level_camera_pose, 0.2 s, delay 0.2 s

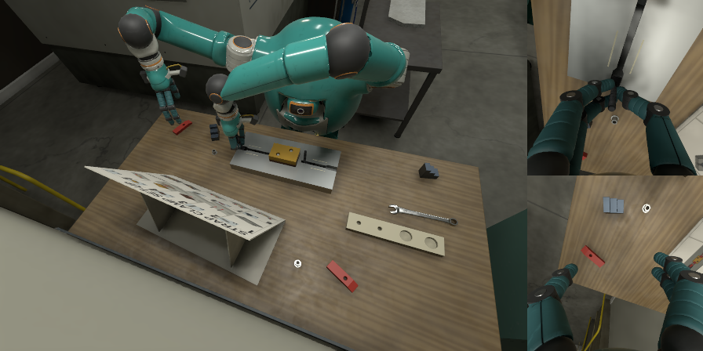R -334 496 600, 0 100 0, 14 0 -99, 108, tips 0 -63 146, 12 61 147, -12 62 147. L -143 605 520, 1 100 8, -10 8 -99, 0, tips 0 7 145, 12 -9 147, -12 -3 145. Base. Camera 660, -8 84 54, 100 9 0
R416624400500600500514500401108t500500500i500500500m500500500 L464651380501600508490508401000t500500500i500500500m500500500 B500500500

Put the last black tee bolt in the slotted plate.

L465652381501600508490508401000t500494498i500509496m500501500
